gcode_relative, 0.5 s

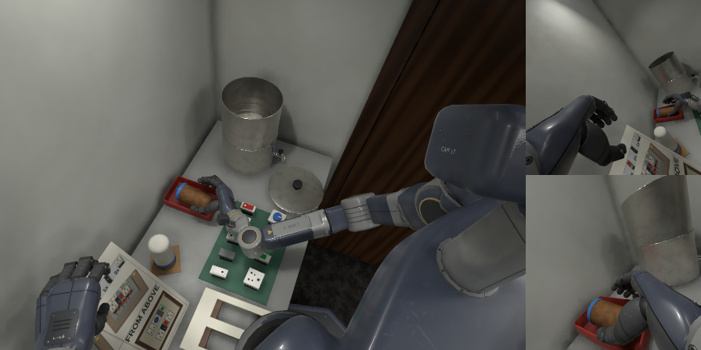R 575 33 787, 78 45 -44, 59 -75 28, 71, tips 15 4 124, 21 89 126, 4 90 125, -12 90 121, -28 91 108. L 355 342 1074, 44 -25 -86, -74 43 -51, 43, tips 15 -18 124, 21 -76 125, 4 -76 125, -13 -77 122, -27 -79 110. Base. Camera 100 284 1638, 40 -43 -81, -64 -76 9

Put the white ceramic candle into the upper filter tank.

T1 G91 G1 X-8.8 Y-2.4 Z55.8 A-0.7 B0.4 C1.0 S82.8
T1 M100 (thumb) -0.1 -6.2 0.0
T1 M100 (index) 0.0 6.2 0.0
T1 M100 (middle) -0.1 5.4 -0.3
T1 M100 (ring) -0.1 5.1 -0.7
T1 M100 (little) -0.1 6.0 -2.0
